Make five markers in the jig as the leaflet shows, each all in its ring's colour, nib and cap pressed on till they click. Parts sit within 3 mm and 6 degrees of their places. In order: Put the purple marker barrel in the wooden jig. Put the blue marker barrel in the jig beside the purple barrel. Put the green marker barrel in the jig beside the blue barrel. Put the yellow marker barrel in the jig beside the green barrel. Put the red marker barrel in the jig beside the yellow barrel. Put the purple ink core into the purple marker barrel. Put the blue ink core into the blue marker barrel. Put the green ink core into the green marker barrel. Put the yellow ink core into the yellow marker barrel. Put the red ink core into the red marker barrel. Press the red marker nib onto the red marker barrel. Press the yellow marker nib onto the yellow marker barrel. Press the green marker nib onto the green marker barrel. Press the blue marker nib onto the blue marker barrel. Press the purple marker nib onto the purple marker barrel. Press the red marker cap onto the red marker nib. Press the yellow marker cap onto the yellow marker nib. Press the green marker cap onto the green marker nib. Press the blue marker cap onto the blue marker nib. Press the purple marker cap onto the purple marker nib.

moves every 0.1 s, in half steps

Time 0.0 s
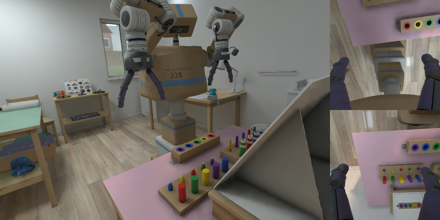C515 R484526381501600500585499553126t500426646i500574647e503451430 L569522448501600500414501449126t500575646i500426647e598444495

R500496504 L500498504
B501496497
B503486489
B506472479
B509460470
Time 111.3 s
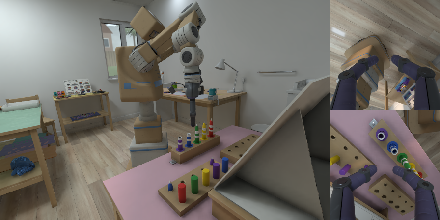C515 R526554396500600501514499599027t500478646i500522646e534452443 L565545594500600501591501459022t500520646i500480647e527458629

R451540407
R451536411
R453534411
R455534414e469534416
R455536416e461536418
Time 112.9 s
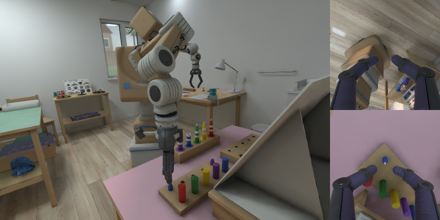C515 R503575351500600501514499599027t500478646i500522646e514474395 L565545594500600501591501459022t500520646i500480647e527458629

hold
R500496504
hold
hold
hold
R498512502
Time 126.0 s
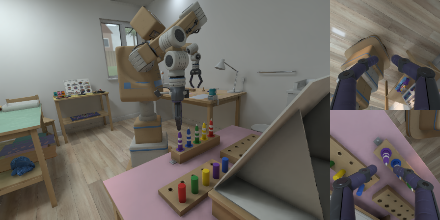C515 R514553397501600500514500599028t500478646i500522647e533452437 L565545594500600501591501459022t500520646i500480647e527457629

R491486420t500497500i500503500e477498441
R490520400e477522415
R490536396e475536409
R492540400e473542413
R494540402
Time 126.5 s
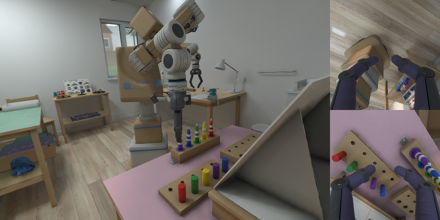C515 R512556376500600501514499599033t500475646i500525647e526457416 L565545594500600501591501459022t500520646i500480647e527458629

R494538402
R494538404
R493538408
R493534414
R494524432
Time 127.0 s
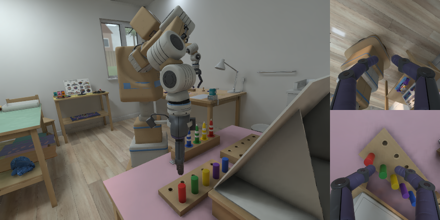C515 R511567350500600502514498599034t500475646i500525647e513470396 L565545594500600501591501459022t500520646i500480647e527458629

R493516450
R497508476
hold
hold
R498496502
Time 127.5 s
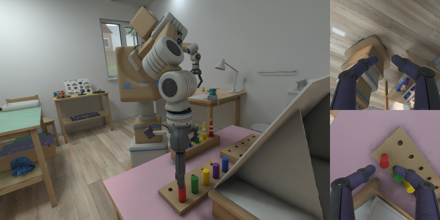C515 R510571341500600501514499599034t500475646i500525647e508475392 L565545594500600501591501459022t500520646i500480647e527458629

R498498500
R498510500
R498522500
R498530500
R498532500t500504500i500495500
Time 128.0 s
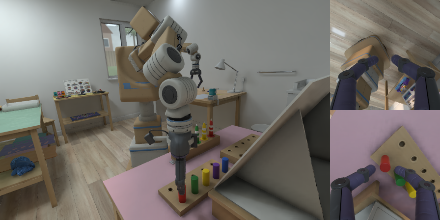C515 R510575341500600501514499599034t500475646i500525647e507478390 L565545594500600501591501459022t500520646i500480647e527458629

R496522500
R498510502t500504500i500495500
Rt500504500i500495500
Rt500504500i500495500
Rt500504500i500495500
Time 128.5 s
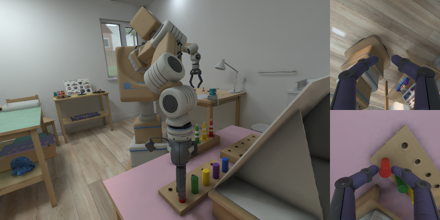C515 R510579340500600501514499599020t500481646i500518647e507481390 L565545594500600501591501459022t500520646i500480647e527458629

Rt500504500i500495500
Rt500502499i500496498
R498494502t500505498i500490496
R498476502t500509496i500484493
R498454502t500511496
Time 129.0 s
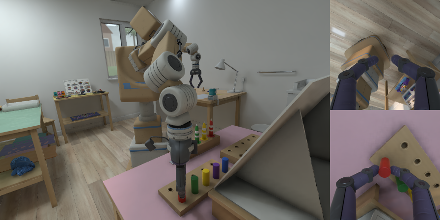C515 R510577340500600501514499599015t500483646i500515646e507480390 L565545594500600501591501459022t500520646i500480647e527458629

R500428508t500511496i500484494
R505410516t500512496
R516414541t500513495i500482492
R530430566t500514494i500479490
R539454588
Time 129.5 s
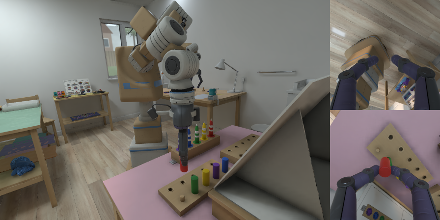C515 R514558348501600500514500599013t500484645i500514646e514464400 L565545594500600501591501459022t500520646i500480647e527458629

R544472600
R546482606
R548486605
R546488602
R546488602
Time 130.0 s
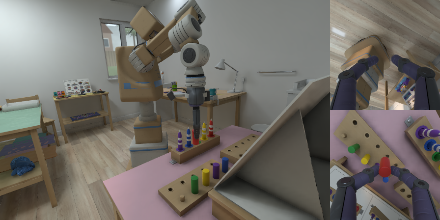C515 R527553374501600500514500599013t500485645i500514646e529456423 L565545594500600501591501459022t500520646i500480647e527457629

R546490600
R548492599t500512496i500482493
R548492599t500513495i500480492e515486587
R548490599t500512496i500482493e507486588
R546488602t500510496i500484494e503488590
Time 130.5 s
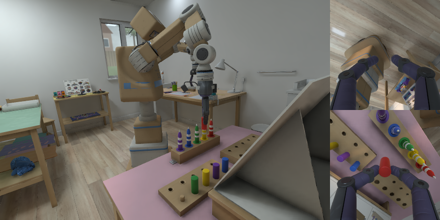C515 R540551400500600500514500599013t500484646i500514646e535452447 L565545594500600501591501459022t500520646i500480647e527458629

R546488602t500506498i500491497e497492588
R546488598
R541488590
R530490568
R521492547
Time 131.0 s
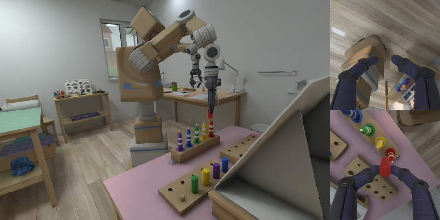C515 R552549424500600500514500599014t500484646i500515647e533450468 L565545594500600501591501459022t500520646i500480647e527458629

R509496522
hold
hold
hold
hold
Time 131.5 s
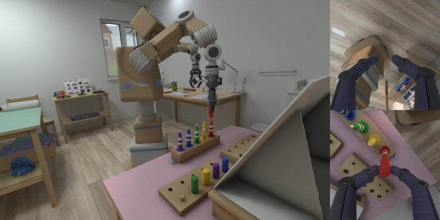C515 R553549427500600500514500599014t500484646i500515647e532450470 L565545594500600501591501459022t500520646i500480647e527458629

R498506500
R498516502
R500530500
R500536498
R498536500
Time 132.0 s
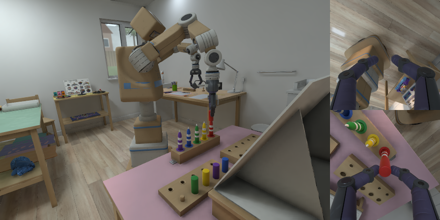C515 R553555427500600501514499599014t500484646i500515647e535454469 L565545594500600501591501459022t500520646i500480647e527458629

R498530500
R496522500
R496518498
R496516498
R498514500
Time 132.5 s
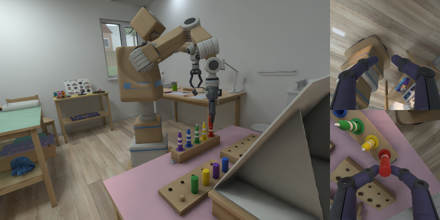C515 R553562427500600501514499599014t500484646i500515647e538459468 L565545594500600501591501459022t500520646i500480647e527458629

R498508500
Rt500505498i500492497
R498496498t500501500i500498500
R496492498t500498500i500502500
R496492500t500497500i500504500
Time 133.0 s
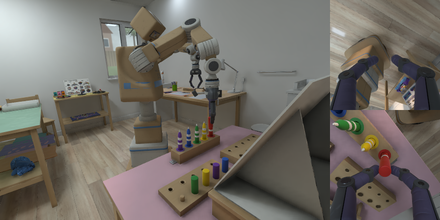C515 R553562427500600500514499599016t500483646i500515647e538459468 L565545594500600501591501459022t500520646i500480647e527458629

R498494500t500495500i500505500
Rt500492500i500509500
hold
hold
hold
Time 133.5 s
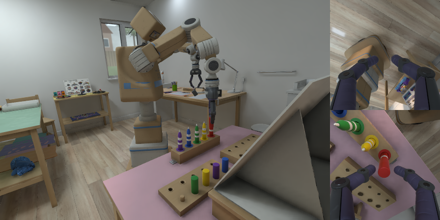C515 R553561427500600500514500599033t500475646i500525646e538459468 L565545594500600501591501459022t500520646i500480647e527458629

R498478498
R496456496
R491438480e479460489
R484438459e482460471
R476470431e499482444
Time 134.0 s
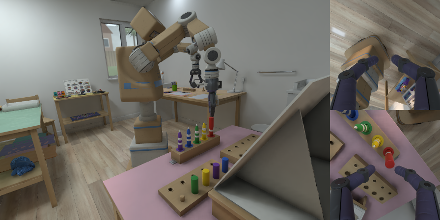C515 R552550423501600500514500599034t500474646i500525647e534451466 L565545594500600501591501459022t500520646i500480647e527457629

R471510412
R466530400
R464532398
R462532400
R464530404
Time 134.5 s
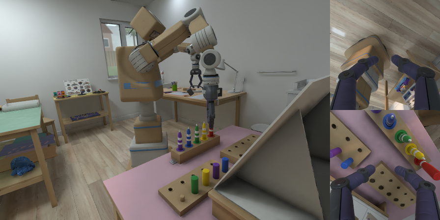C515 R543557398500600501514499599034t500474646i500525647e537456443 L565545594500600501591501459022t500520646i500480647e527458629

R466530402
R466532402
R466532402
R466530402
R467528406
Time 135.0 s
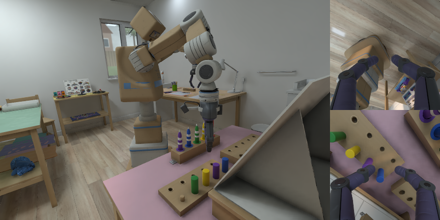C515 R535566371500600501514499599034t500474646i500525647e532467417 L565545594500600501591501459022t500520646i500480647e527458629

R467524414
R474518431
R483512453
R493504478
hold
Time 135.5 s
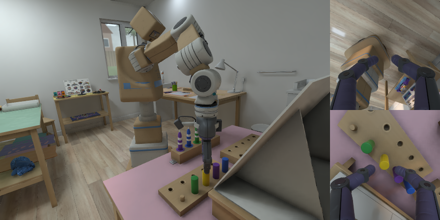C515 R529571355500600501514499599034t500474646i500525647e523474403 L565545594500600501591501459022t500520646i500480647e527458629

hold
hold
hold
hold
hold
R500496504
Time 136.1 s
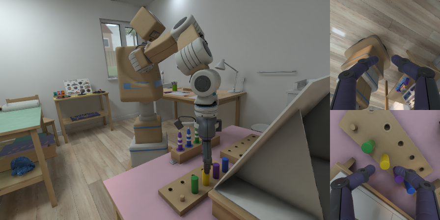C515 R529571355500600501514499599034t500474646i500525647e523474404 L565545594500600501591501459022t500520646i500480647e527458629

hold
hold
hold
R496508500
R496520500
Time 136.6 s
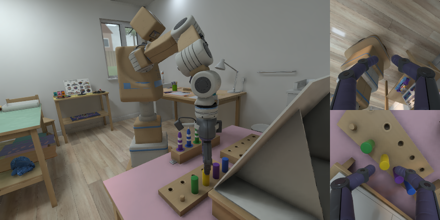C515 R529573355500600501514499599034t500474646i500525647e524474403 L565545594500600501591501459022t500520646i500480647e527458629

R498528500
R498528500t500504500i500495500
R498520502
R498508502t500504500i500495500
R498502502t500504500i500495500
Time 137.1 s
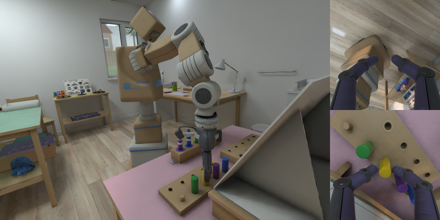C515 R529579355500600501514499599025t500479646i500520646e523479402 L565545594500600501591501459022t500520646i500480647e527458629

Rt500504500i500495500
Rt500504500i500495500
Rt500504500i500495500
Rt500502500i500496499
R498492502t500507497i500488495
R498478502t500513495i500480491
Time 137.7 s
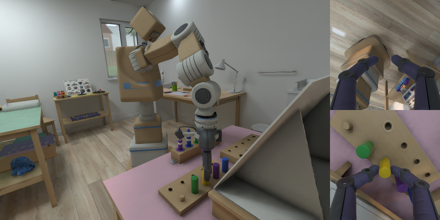C515 R529578355500600501514499599016t500483646i500516646e523479402 L565545594500600501591501459022t500520646i500480647e527458629

R498460502t500514494i500479490
R498432508t500515494i500478491
R499410516t500513495i500482493
R506404534t500511496i500484494
R511416555t500512495i500482492
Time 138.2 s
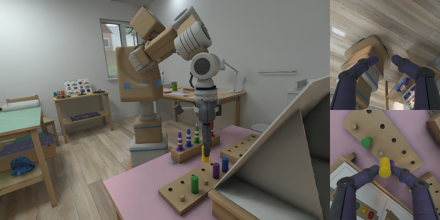C515 R531559360501600500514500599015t500484646i500515646e525466408 L565545594500600501591501459022t500520646i500480647e527458629

R515440579t500514494i500480491
R517460595i500479490
R518480601e533470588
R518490603t500514494
R518490605
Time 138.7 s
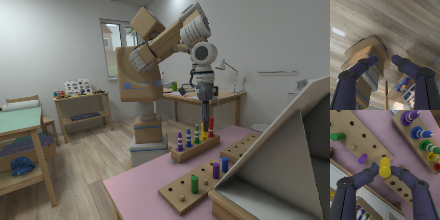C515 R536552384501600500514500599014t500484645i500515646e533456431 L565545594500600501591501459022t500520646i500480647e527458629

R520488603
R520488603
R522488603
R520490605
R515492595
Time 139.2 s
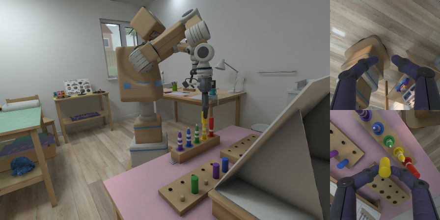C515 R542549411501600500514500599014t500484645i500514646e536453457 L565545594500600501591501459022t500520646i500480647e527458629

R510492572t500510497i500486495
R505494548t500508497i500488496e490492539
R501496522t500506498i500492497
Ri500491497
hold
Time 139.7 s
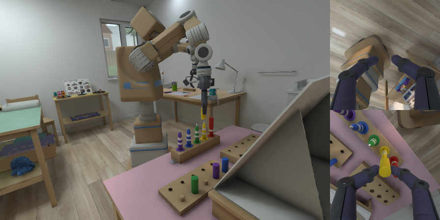C515 R543549420500600500514500599015t500484646i500515646e534451467 L565545594500600501591501459022t500520646i500480647e527457629

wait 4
R498498498
hold
R496498498
hold
hold
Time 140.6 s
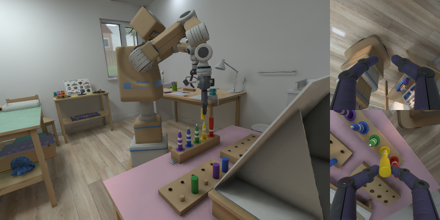C515 R543549420500600500514499599015t500484646i500515646e534451466 L565545594500600501591501459022t500520646i500480647e527457629

R500508500
R502520500
R500530498
R498534496
R498534498
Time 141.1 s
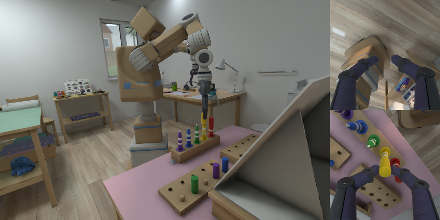C515 R543555420500600501514499599015t500484646i500515646e537455465 L565545594500600501591501459022t500520646i500480647e527457629

R496530500
R496524500
R498520500
R498516500
R498514500
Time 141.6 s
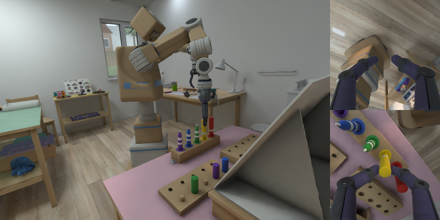C515 R543562420500600501514499599015t500484646i500515646e539460463 L565545594500600501591501459022t500520646i500480647e527457629

R498510500t500507497i500489496
R498504498t500505498i500492497
R496496498t500501500i500498500
R496490498t500498501i500502501
Rt500496500i500504500
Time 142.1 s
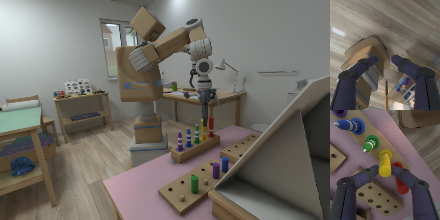C515 R543562419500600501514499599015t500483646i500515647e540460463 L565545594500600501591501459022t500520646i500480647e527457629

Rt500495500i500506500
Rt500492500i500509500
hold
hold
hold
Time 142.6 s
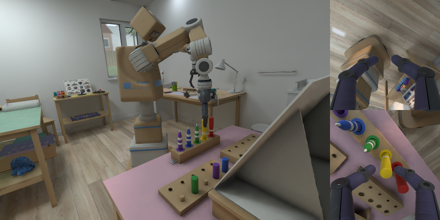C515 R543562419500600500514499599033t500475646i500525647e540460463 L565545594500600501591501459022t500520646i500480647e527457629

R498478502
R498454500
R493432488
R486426469
R476458435
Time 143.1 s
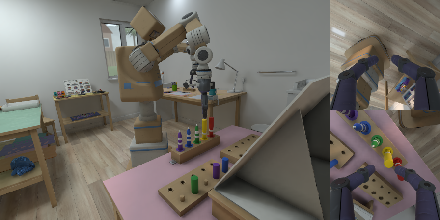C515 R542550417501600500514500599034t500474646i500525647e535452463 L565545594500600501591501459022t500520646i500480647e527457629

R469500408e505500412
R466528394e510518393
R464534398
R462534400
R462534400
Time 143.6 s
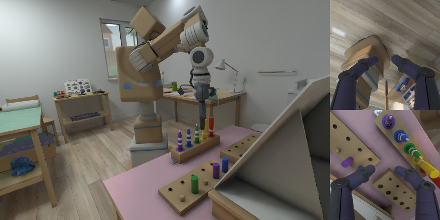C515 R535554394500600501514499599034t500474646i500525647e536456437 L565545594500600501591501459022t500520646i500480647e527457629

R464534400
R464534400
R464532402
R466532402
R467532406
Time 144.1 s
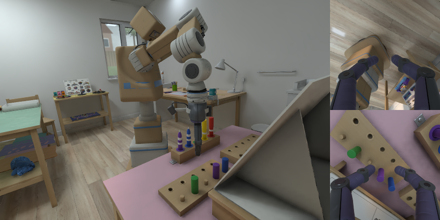C515 R525565364500600502514499599034t500474646i500525647e527467411 L565545594500600501591501459022t500520646i500480647e527457629

R469532410
R476524429
R485514455
R493504478
hold
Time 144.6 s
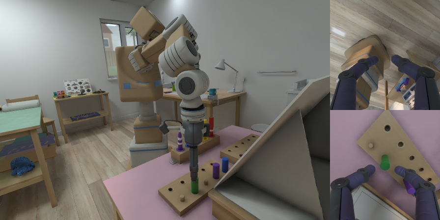C515 R519571348500600501514499599034t500474646i500525647e516475397 L565545594500600501591501459022t500520646i500480647e527458629

hold
hold
hold
hold
hold
R500496504
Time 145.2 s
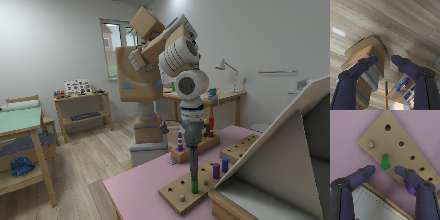C515 R519571348500600501514499599034t500474646i500525647e516475397 L565545594500600501591501459022t500520646i500480647e527457629

hold
hold
hold
R498508502
R498520502
R498530504
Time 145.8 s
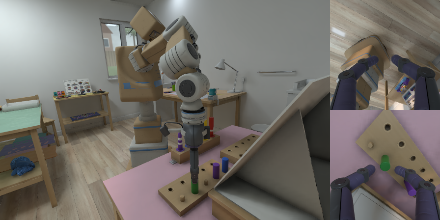C515 R520572348500600501514499599034t500474646i500525647e517477397 L565545594500600501591501459022t500520646i500480647e527457629

R500530504t500504500i500495500
R498522504
R498510502t500504500i500495500
Rt500504500i500495500
Rt500504500i500495500
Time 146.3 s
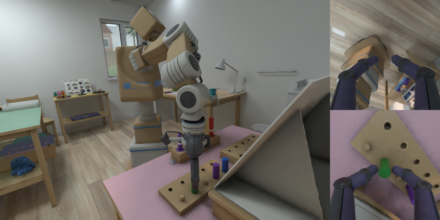C515 R520579348500600501514499599023t500479646i500519647e517481396 L565545594500600501591501459022t500520646i500480647e527457629

Rt500504500i500495500
Rt500504500i500495500
Rt500502499i500496498
R498494502t500507497i500488495
R498478502t500513495i500480491
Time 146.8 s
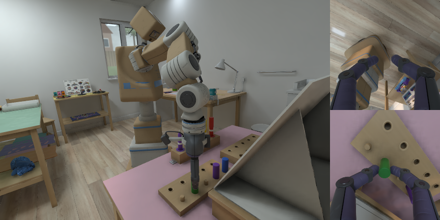C515 R520578348500600501514499599016t500483646i500515646e517480396 L565545594500600501591501459022t500520646i500480647e527457629

R498456502t500515494i500479491
R498428504i500479491
R501408510
R504406530
R507414552
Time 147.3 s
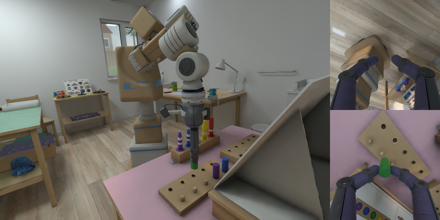C515 R521558352501600500514500599014t500483645i500514646e519468401 L565545594500600501591501459022t500520646i500480647e527457629

R512436577
R515460593
R518480601
R520490603
R520492607
